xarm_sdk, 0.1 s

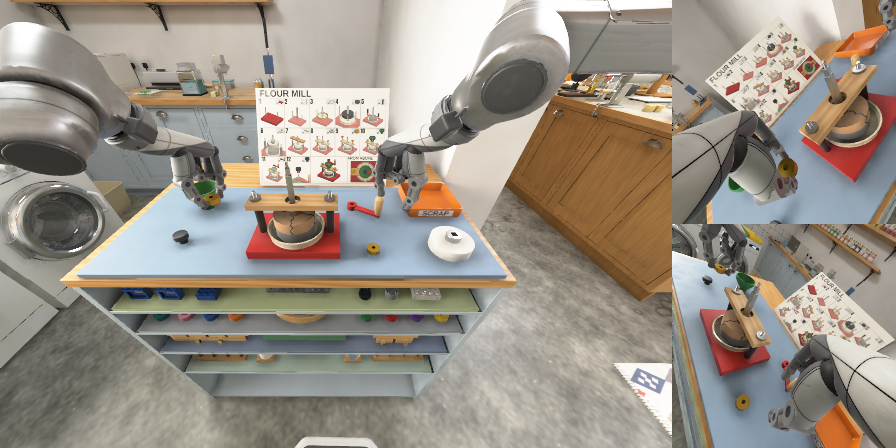R 499 -99 153, 0 0 -100, 82 57 0, 27, tips 14 20 134, 16 81 136, 7 47 80, -11 43 71. L 512 253 142, 0 0 -100, -95 32 0, 13, tips 15 -30 134, 17 -70 135, 7 -49 67, -11 -47 60. Camera 140 2 380, 77 1 -63, 2 -100 0
right.set_servo_cartesian([499.1, -99.4, 153.3, 179.8, -0.2, 125.0])
right.set_gripper_position(224)
right.move_thumb(13.6, 20.3, 134.1)
right.move_index(16.3, 81.0, 135.7)
right.move_middle(6.9, 46.8, 79.7)
right.move_ring(-10.7, 43.3, 71.3)
left.set_servo_cartesian([511.8, 253.5, 142.0, 179.8, 0.0, -108.8])
left.set_gripper_position(108)
left.move_thumb(15.2, -29.7, 133.7)
left.move_index(16.6, -69.5, 135.5)
left.move_middle(7.3, -48.8, 67.5)
left.move_ring(-10.7, -46.6, 60.3)

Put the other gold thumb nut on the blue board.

right.set_servo_cartesian([499.0, -99.4, 153.3, 179.8, -0.2, 125.0])
right.set_gripper_position(228)
right.move_thumb(13.9, 20.3, 134.1)
right.move_index(16.2, 80.7, 135.7)
right.move_middle(6.9, 46.9, 79.2)
right.move_ring(-10.7, 43.2, 70.7)
left.set_servo_cartesian([507.7, 261.8, 121.1, 180.0, -0.5, -116.8])
left.set_gripper_position(0)
left.move_thumb(14.2, -39.8, 131.8)
left.move_index(17.8, -59.1, 132.6)
left.move_middle(7.2, -48.0, 68.2)
left.move_ring(-10.7, -46.7, 60.3)
